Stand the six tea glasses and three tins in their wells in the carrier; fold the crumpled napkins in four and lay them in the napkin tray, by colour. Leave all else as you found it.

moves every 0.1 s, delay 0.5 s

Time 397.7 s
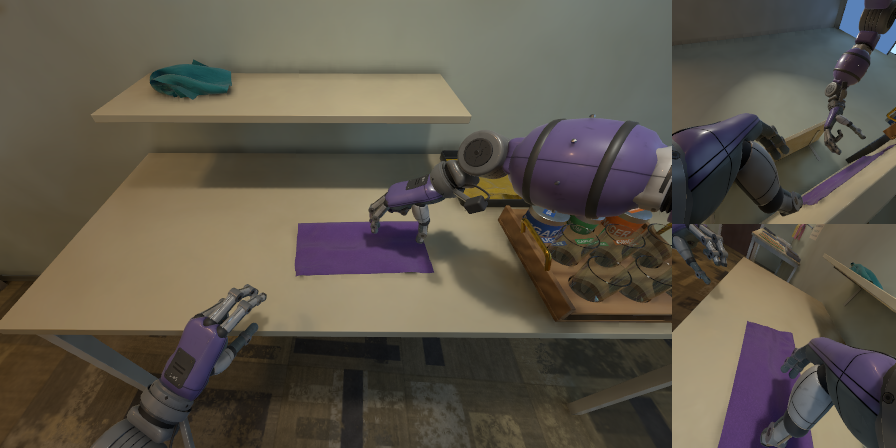C546 R529606350499600498405499531078t515500625i524593625m506593625r490540566e591536289 L464607302546538580481592467055t515488624i524418625m506418625r490459566e407587194 E500546

R495515502500493500500 L503510490504501497500t500501500i500499500
R497517501 L504509491504501498500
R499515501 L503507492503501498500
R500513500 L502506493503501498500
R501508500 L502505494
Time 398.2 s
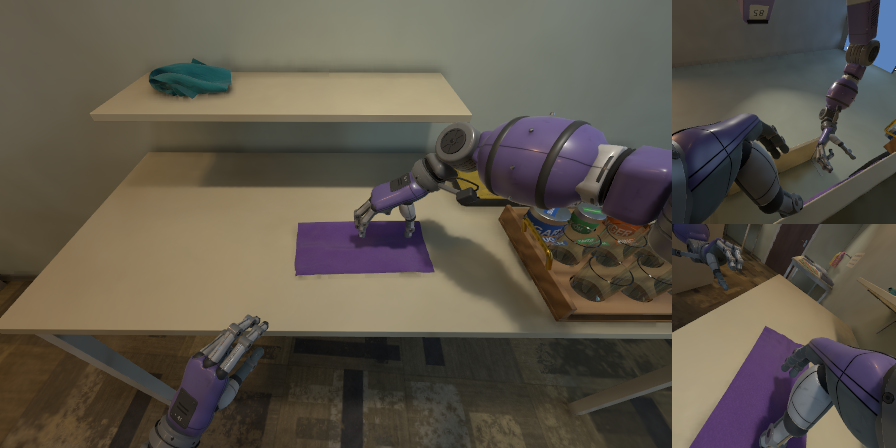C546 R524608352499600500400499504082t515498625i524596625m506595625r490540566e583540293 L466612295550526582486596477058t515489624i524417625m507417625r490459566e411588193 E500546

R500505500 L501503497501500499500
hold
R500500500
hold
hold
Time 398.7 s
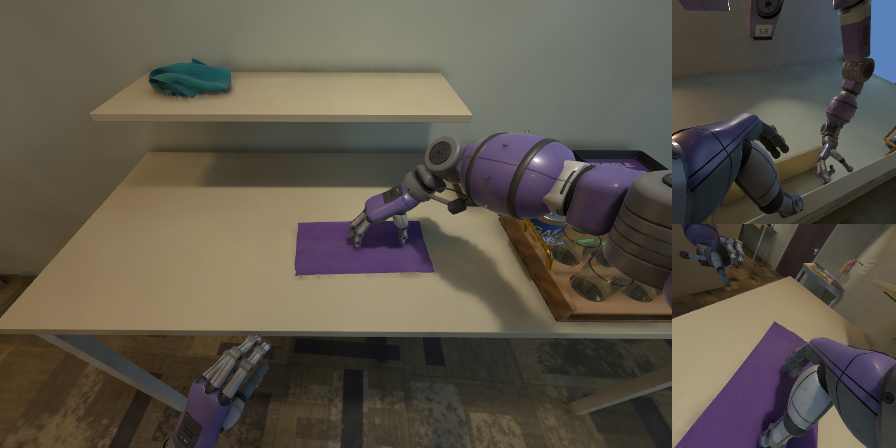C546 R522616353499600500400499498083t515498625i524596625m506595625r490540566e578546294 L468616289553518583491598485059t515490624i524416625m507416625r490459566e414590193 E500546

R500501500
R500502500
R500503500
R500503500
R500503500
R500503500
R500504500
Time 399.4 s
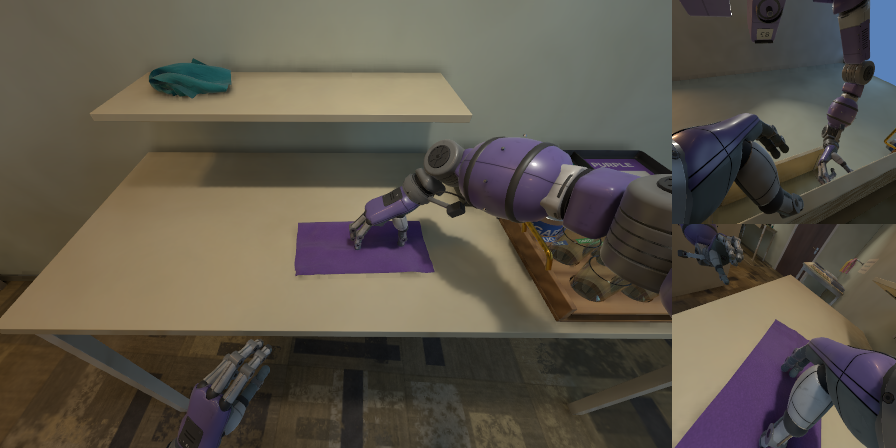C546 R522617353499600500400499498083t515498625i524596625m506595625r490540566e577546294 L468617289553517583492599486059t515490624i524416625m507416625r490459566e415591193 E500546

Rm500501500
R500503500500500499500
hold
hold
R500503499500501500500
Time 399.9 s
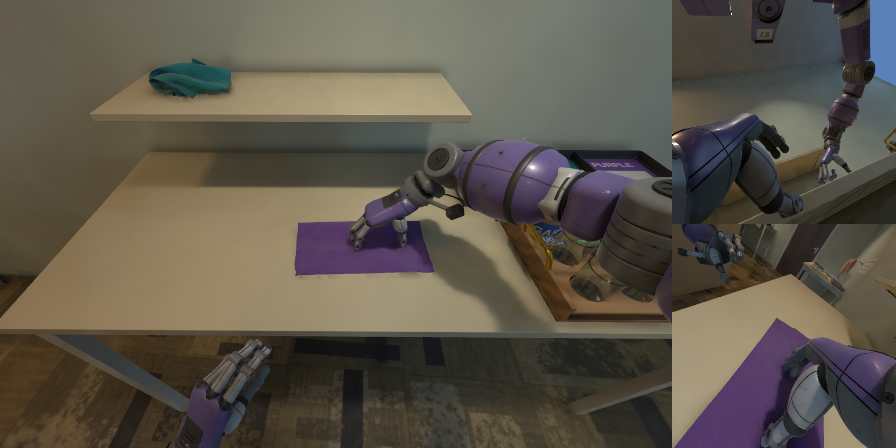C546 R522618353499600500400499498083t515498625i524596625m506595625r490540566e577547295 L468617289553517583491599486059t515490624i524416625m507416625r490459566e415591193 E500546

R499503498500504500500
R497503496499508499500m499501501
R496503494499512499500t501501500
R495503493500514500500
R495503493500515500500m500502501
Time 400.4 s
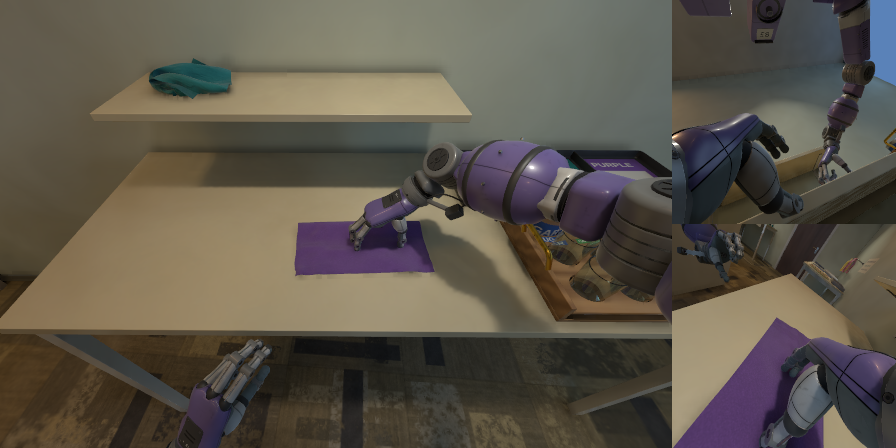C546 R522618353499600501400499499083t515497625i524596625m507596625r490540566e577547295 L468617289553517583491599486059t515490624i524416625m507416625r490459566e415591194 E500546

R495503492499515499500t501501499
R494503492499516499500m500502500
R494504492499516500500
R494503492499515500500t500499500m501503500
R494503492499515499500
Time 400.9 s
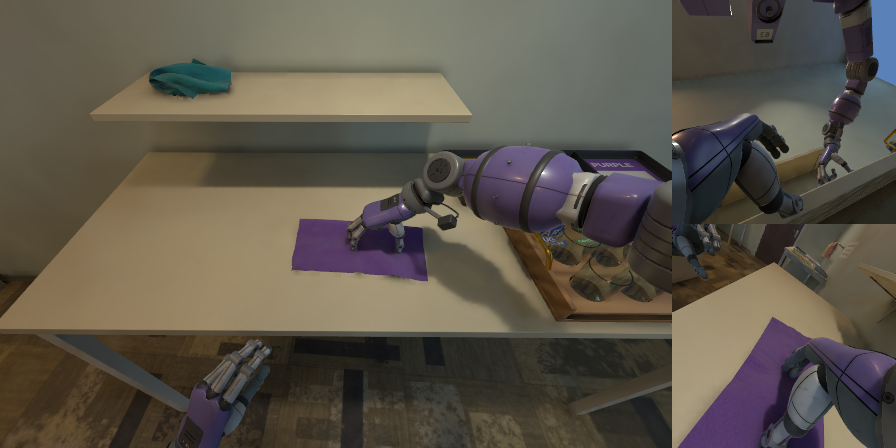C546 R520618350499600501402499521082t515498624i524596625m506595625r490540566e584544292 L468617289553517583491599486059t515490624i524416625m507416625r490459566e415591193 E500546

R494503492499516499500t500499501
R494503491499516500500
R494503491499515500500m501500501
R494503491499515499500
R494504491499516499500
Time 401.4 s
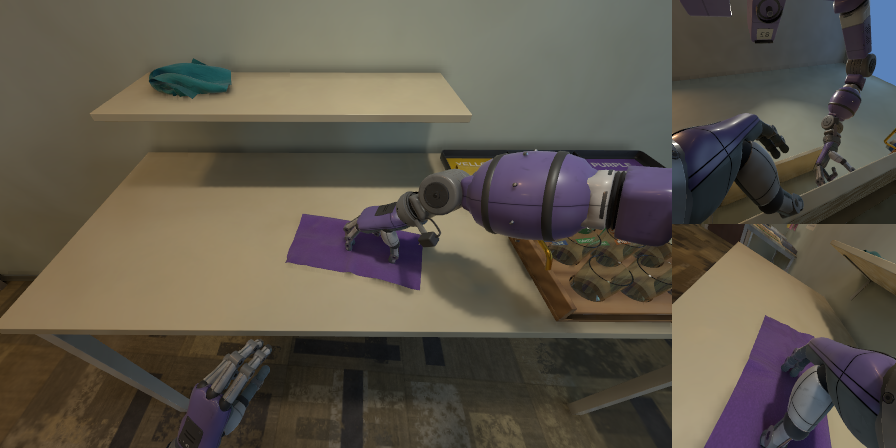C546 R517618347500600501412499548083t515498624i524596625m506597625r490540566e587537291 L468617289553517583491599486059t515490624i524416625m507416625r490459566e415591193 E500546

R495504492499516500500m500500501
R495504492499516500500t501504500i500498500m500498500
R495504492499516500500t501509501i500496501m500495500r500500497
R495504491499516499500t501510501i500495501m500494500
R495504491499516499500t501507501i500497500m500495500r500500497
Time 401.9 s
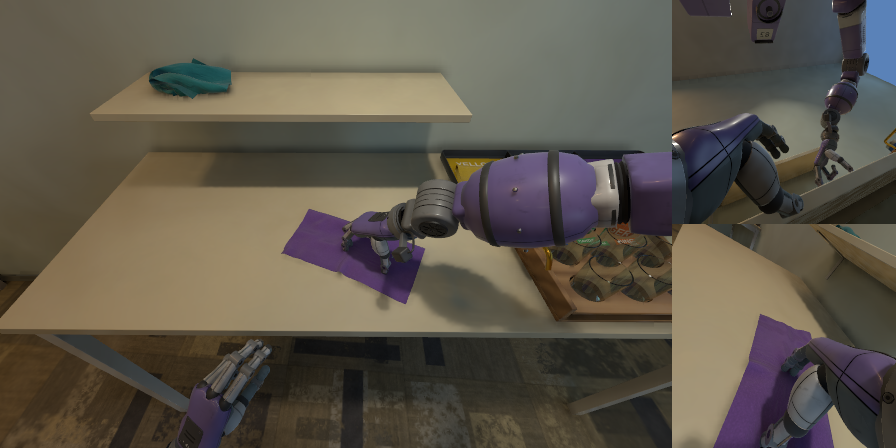C546 R513618343500600501430499571084t515498625i524596625m507598625r490540566e587534292 L468617289553517583492599486059t515490624i524416625m507416625r490459566e415591193 E500546

R495504490499515500500t502502500r500500497
R494504488499516500500t502499499m500499500
R493504484500516500500r500501498
R492504480500516500500t501499500i500499500m500498501r500501500
R493503478499516500500i500498500m500497500r500501501
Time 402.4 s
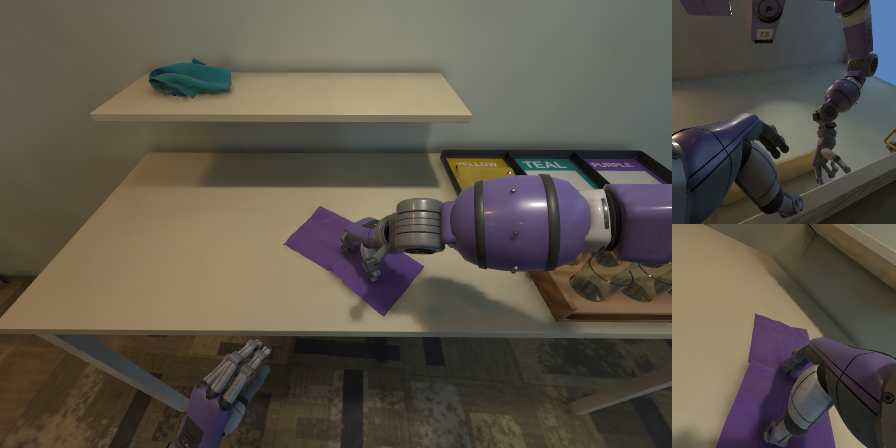C546 R510618339500600500453500588072t513505625i524591626m506594625r490540563e587542291 L468617289553517583491599486059t515490624i524416625m507416625r490459566e415591194 E500546

R493504478499515500500r500500502
R493504480500514500500r500500502
R494504482500512500500r500500502
R496504486499510499500r500500502
R497503490499507499500
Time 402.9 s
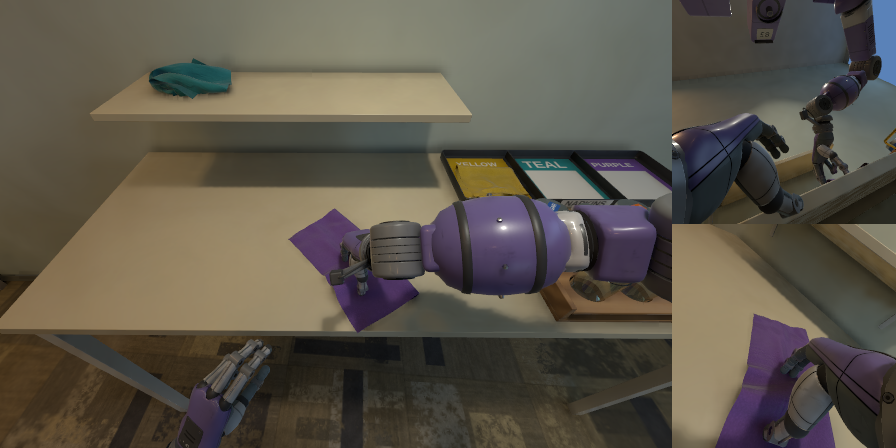C546 R507618332500600500478500598073t514504624i524591626m506594625r490541561e584547291 L468617289553517583491599486059t515490624i524416625m507416625r490459566e415591193 E500546

R499503494500504500500t501499500
R500503497
Rr500500501
hold
hold
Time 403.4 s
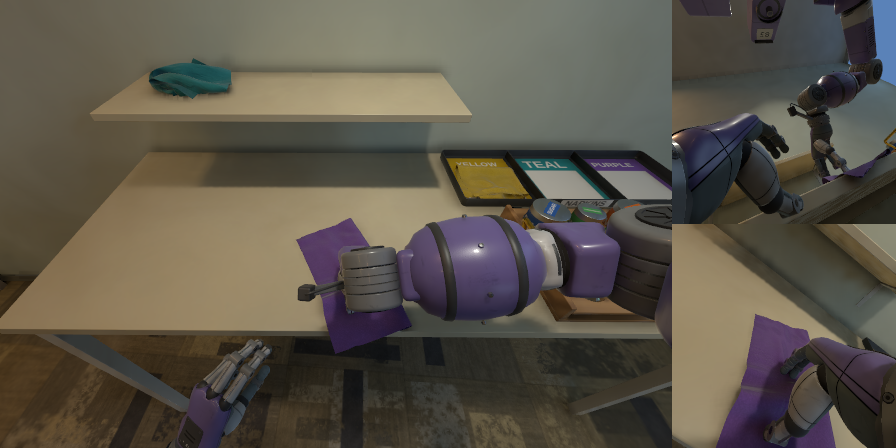C546 R504618323500600500500500600072t514504625i524590626m506592625r490541564e578553292 L468617289553517583491599486059t515490624i524416625m507416625r490459566e415591193 E500546

R500503498500503500500
R500503498500508500500
R500504498499510500500
R501503498499510499500
R501503498500511499500
R501504499500511500500
R501503499499511500500
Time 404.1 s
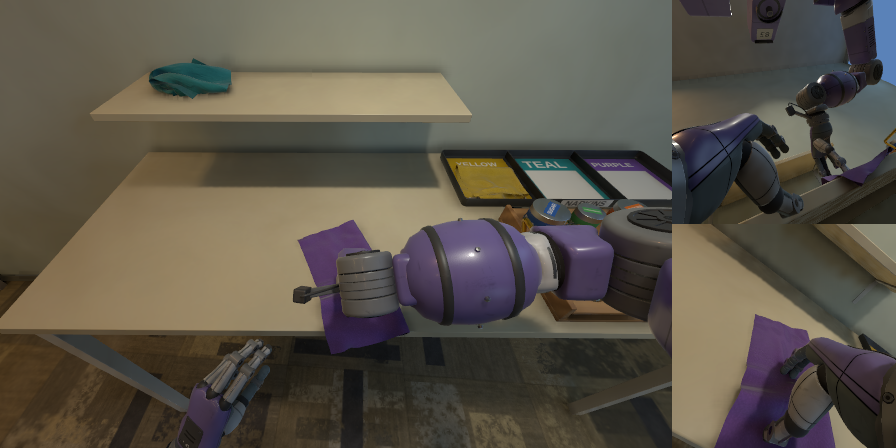C546 R504618322500600500504500600072t514504625i524589626m506592625r490541565e577554292 L468617289553517583491599486059t515490624i524416625m507416625r490459566e415591193 E500546

R500503498499510500500i500501500
R500503498500507500500
hold
hold
hold
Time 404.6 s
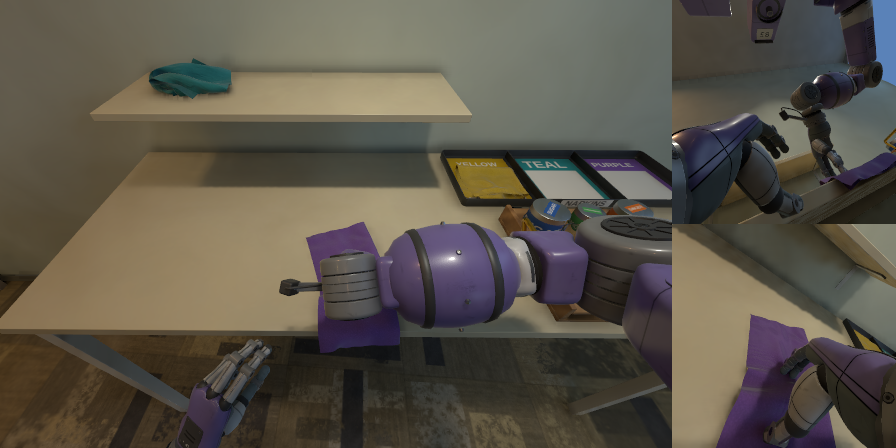C546 R504618322500600500524500597072t513503624i524589626m507592625r490541565e572558293 L468617289553517583491599486059t515490624i524416625m507416625r490459566e415591193 E500546

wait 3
R501495499500500499500
R501488498501499499500t501500500
R503483496504497499500t501499500i500501500m500501501
R506483493508495499500t500497500i500503500m500502501r500499501e509490500
R508487492511493499500t500496500i500504500m500502500e512492498
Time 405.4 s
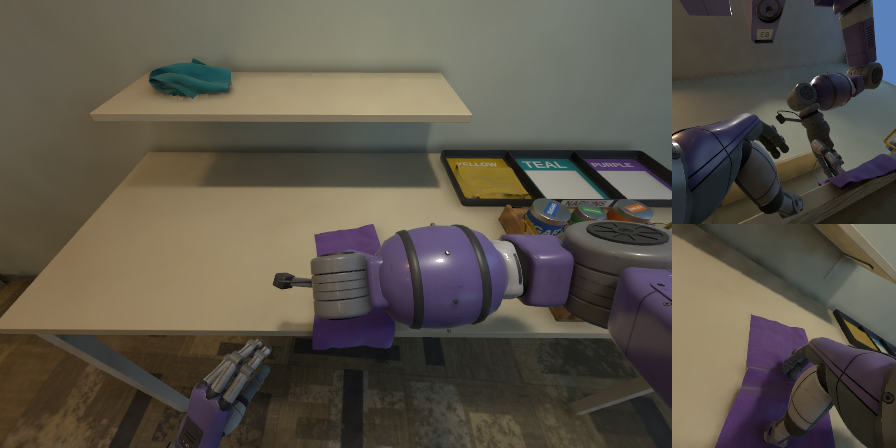C546 R504618322500600500532500595073t514503625i524590626m507592625r490541565e571559293 L468617289553517583491599486059t515490624i524416625m507416625r490459566e415591193 E500546

R509491491513491499500t500498500i500502500e514495496
R510494490514490499500e515497495
R510495489514490499500t500501500i500499500m500499500
R511495489514490499500t500504500m500497500
R511495489513491499500t500501500m500498500
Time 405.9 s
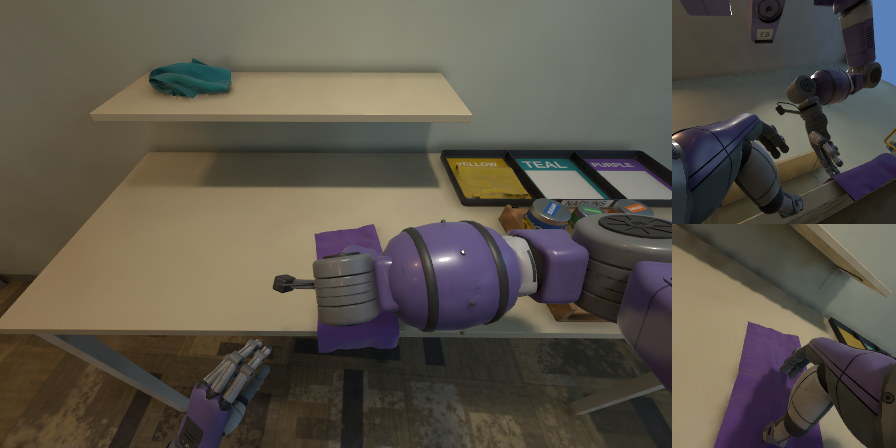C546 R505611320501600509526491596076t515502625i524592626m506593626r490540566e574556293 L468617289553517583491599486059t515490624i524416625m507416625r490459566e415591194 E500546

R511495489513491499500t500503500i500499500m500498500
R511496489514490499500t500509500i499495500m500495500r500501498
R511496489514490499500t500499500i500501500m500499500r500501500
R511496489514491499500t500504500i500498500m500496500r500500499e520506483 L501501500
R510498489513491500500t500497500m500501500r500500501e522511477 L503501500
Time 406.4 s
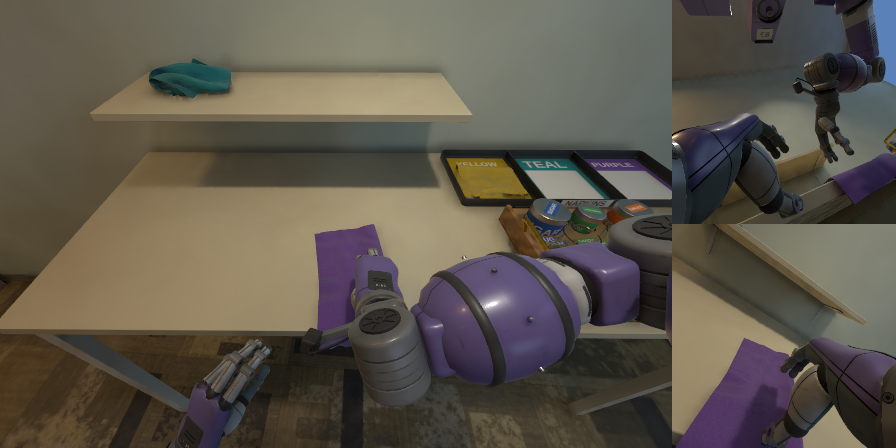C546 R510608316499595533510468594076t515501625i524593626m506593625r490540566e581554290 L468616289553517583491599486059t515490624i524416625m507416625r490459566e415591193 E500546

R509500487514491500500t500500499i500499500m500499500e522512475 L507502500501499500500
R508503486515493502500t500501500m500499500r500500501e517516475 L510503500
R508506485516495503500t500506500i500499500m500496500r500500499e513519474 L511504501501499499500
R507509483516496504500t500501500i500497500m500499500r500499500e510521474 L513505501501498499500
R506511482516496505500t500505500i500498500m500498500e506521475 L514505500502497499500
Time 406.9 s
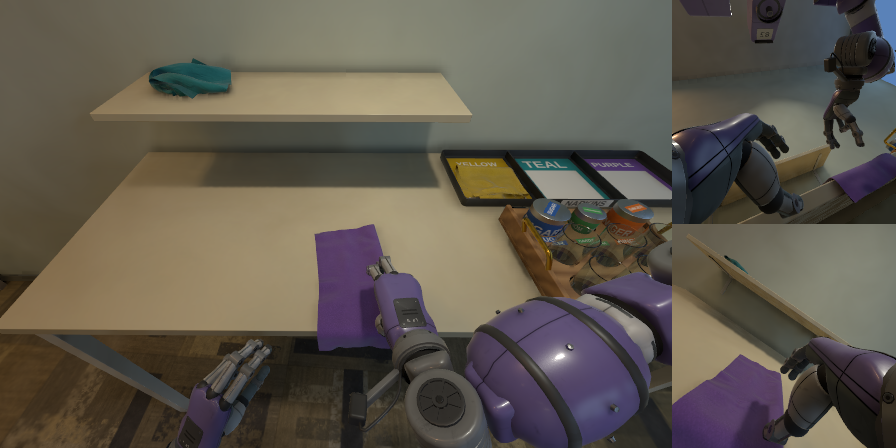C546 R517604310492582557491442581068t515506625i524590626m506588625r490541565e593557281 L468617289553517583492599485059t515490624i524416625m507416625r490459566e415591193 E500546

R506512481516495505500t500499500m499500500r500500501e504520476 L515505500
R506511482516495504500t500501500i500501500m500499500e502518478 L515505501501498499500
R505512484516495504500t500504500i500498500m500497500r500500499e499518480 L514505501501498499500
R504514484517496505500t500501500i500499500m500498500r500501500e495520482 L514505501502498500500
R503517486516496505500t500499500i500497500m500499500r500500501e490521484 L512504501501498500500
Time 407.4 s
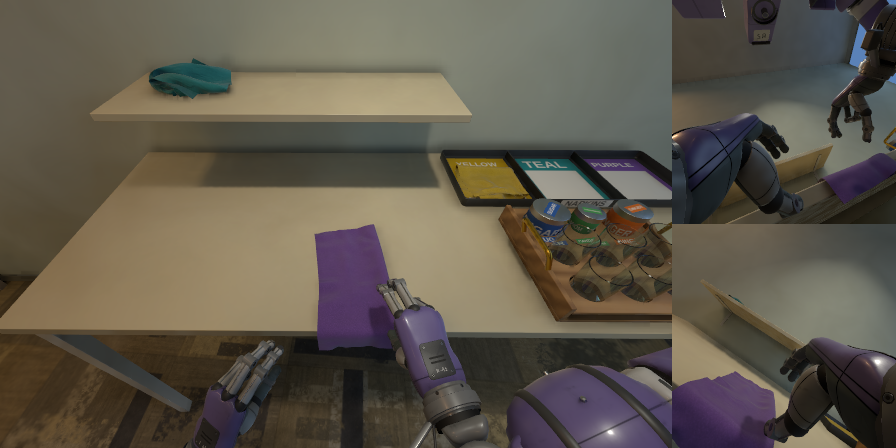C546 R520606303483564575486423563063t515509625i524589626m506586625r490540565e599564270 L473618289551515585493599487059t515490624i524416625m507416625r490459566e420594194 E500546

R501521489515496505500t500501500i500500499m500498500r500500501e487523485 L511504500501498499500i500501500
R499523492513497505500t500499500i500497500m501500500e484524486 L510503500
R499522494511497504500i500498500m500501500e483522487 L509503501501499500500
R499518496509498503500m500501500e485517490 L507503501501499500500
R499513498506499502500e488513493 L506502500
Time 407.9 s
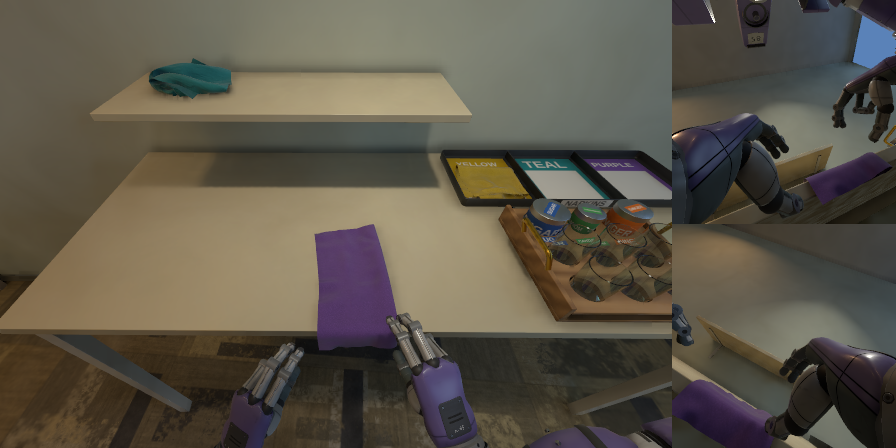C546 R523612293470534589490406532059t515512625i524587626m506584625r490541566e598577256 L482621290547511588495599490059t515490624i524416625m507416625r490459566e429598195 E500546

R499507499503500501500e493507496
hold
R500500500500500500500
L500501500
hold
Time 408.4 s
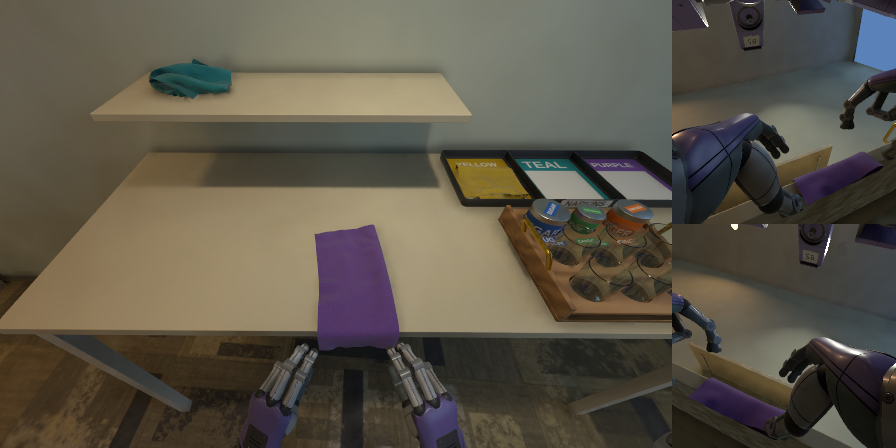C546 R522622290463511592496401510058t515510625i524584625m506584625r490540566e590588250 L486623290545509589496600492059t515490624i524417625m507416625r490459566e434599197 E500546

R500500501
R501501503 L501500502
R501501504t500499500m500501500e501500497 L503501504i500499500
R501501505e502501496 L504501504
R501502505e501501497 L503501504
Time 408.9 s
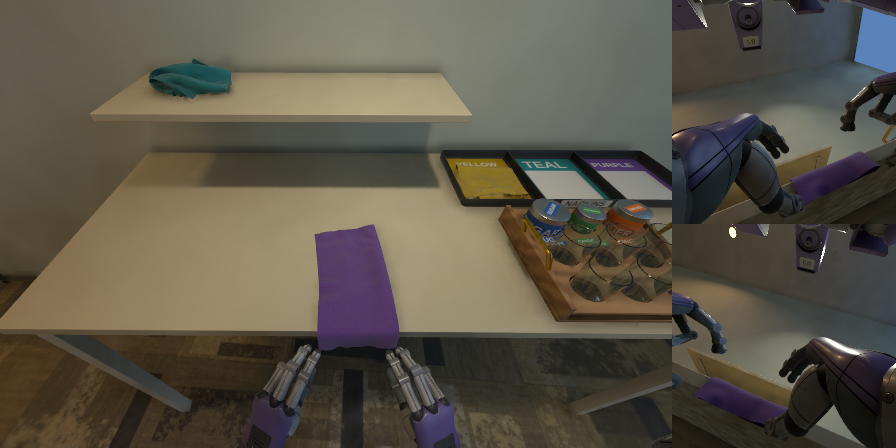C546 R522623290463509593497400508058t515510625i524584625m506584625r490540566e589588250 L487623290545509589496600492059t515490624i524417625m507416625r490459566e434599197 E500546

R501501505e500500499 L503501504
R501501505t500499500i500501500e500500499 L503501505t500501500i500499500m500499500
R501501505 L504501505
R501501505 L504501504
R501501505 L503501504
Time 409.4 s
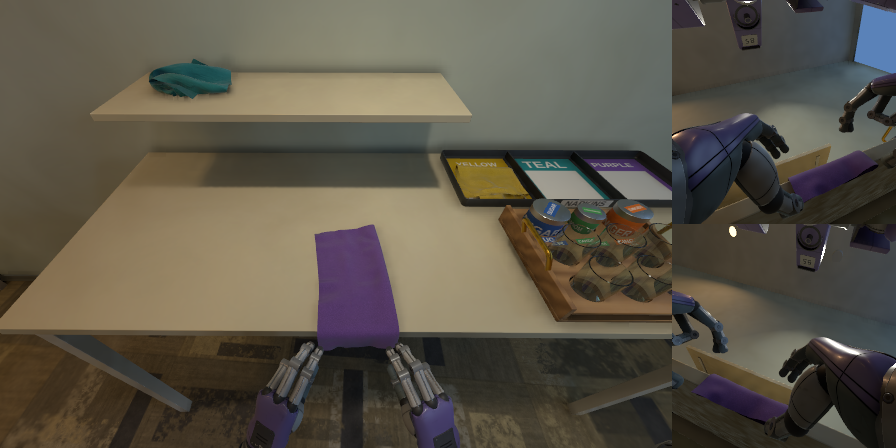C546 R522624291463509593497400508059t515510625i524584625m506584625r490540566e590588249 L488623291545509589496600492059t515490624i524416625m507416625r490459566e435600198 E500546

R501502505 L503501505
R501501506t500499500m500501500 L504501505
R500501506 L504501504
R499501505 L503501504
R499501505 L503501505
